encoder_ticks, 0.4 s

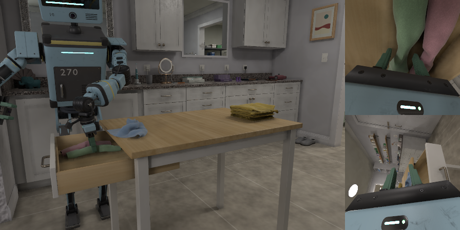R joints 37 49 -22 96 -38 16 -25, 597 -295 879, 81 58 -2, 19 -30 -93, 34. L joints 93 -5 -102 49 76 -76 149, 524 -5 675, -6 13 -99, -100 0 6, 56. Torso joints 405. Base. Camera 1630 -150 1017, -87 45 -18, 46 89 -1
2466,2602,1799,3144,1615,2234,1769,34,3111,1992,893,2604,2918,1180,3742,56,405,0,0,2048

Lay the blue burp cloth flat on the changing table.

2466,2601,1800,3144,1615,2234,1768,34,3142,2026,911,2691,2913,1160,3785,57,405,0,0,2048
